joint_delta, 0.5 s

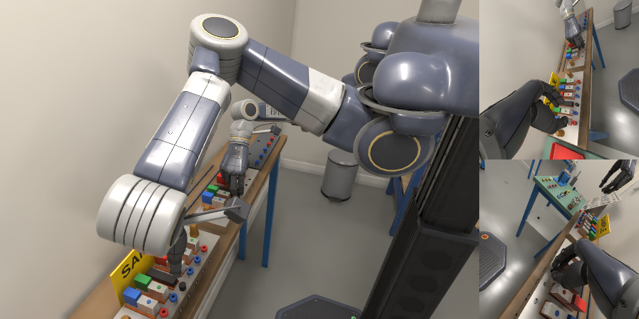R joints 30 46 -74 92 72 -77 -48, 400 9 48, 0 0 -100, -14 99 0, 6, tips 16 36 124, 24 56 125, 5 58 124, -10 43 56, -22 42 51. L joints 5 108 107 97 -90 -105 -152, 368 395 180, 0 0 -100, -57 82 0, 27, tips 15 -26 124, 24 -67 125, 6 -67 125, -10 -40 66, -21 -39 59. Torso joints 679. Base. Camera 156 661 581, 30 -80 -52, -93 -36 2

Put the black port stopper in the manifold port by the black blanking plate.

R503500484494501515496494t501514495i499493497m500494497r500500500l500500500 L500501500500500500500501t500500500r500500499l500500500 B500500500
